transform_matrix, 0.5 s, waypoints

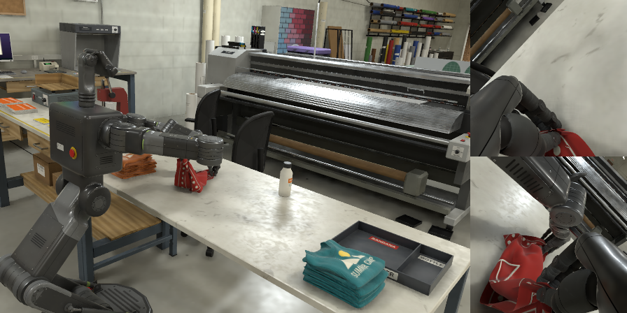R 391 -152 164, 21 8 -97, 91 35 22, 0, tips 14 37 125, 21 51 126, 3 51 126, -13 47 122, -28 49 109. L 641 -121 15, 0 -1 -100, -97 25 0, 0, tips 13 -36 125, 22 -49 125, 4 -51 126, -13 -47 122, -28 -49 109. Base. Camera -858 -1490 778, 73 60 -31, 65 -76 6
right matrix: -0.356 0.911 0.209 0.391 0.935 0.347 0.080 -0.152 0.000 0.224 -0.975 0.164; gripper: 0.000; thumb: 0.014 0.037 0.125; index: 0.021 0.051 0.126; middle: 0.003 0.051 0.126; ring: -0.013 0.047 0.122; little: -0.028 0.049 0.109
left matrix: -0.253 -0.967 0.002 0.641 -0.967 0.253 -0.006 -0.121 0.006 -0.003 -1.000 0.015; gripper: 0.000; thumb: 0.013 -0.036 0.125; index: 0.022 -0.049 0.125; middle: 0.004 -0.051 0.126; ring: -0.013 -0.047 0.122; little: -0.028 -0.049 0.109
base: 0.000 0.000 0.000

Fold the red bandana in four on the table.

right matrix: -0.356 0.911 0.208 0.392 0.935 0.347 0.080 -0.152 0.001 0.223 -0.975 0.164; thumb: 0.019 0.069 0.110; index: 0.019 0.033 0.117; middle: 0.004 0.042 0.121; ring: -0.013 0.046 0.122; little: -0.028 0.050 0.109
left matrix: -0.253 -0.968 0.004 0.641 -0.968 0.253 -0.004 -0.120 0.003 -0.005 -1.000 0.026; thumb: 0.018 -0.066 0.112; index: 0.019 -0.033 0.118; middle: 0.005 -0.042 0.122
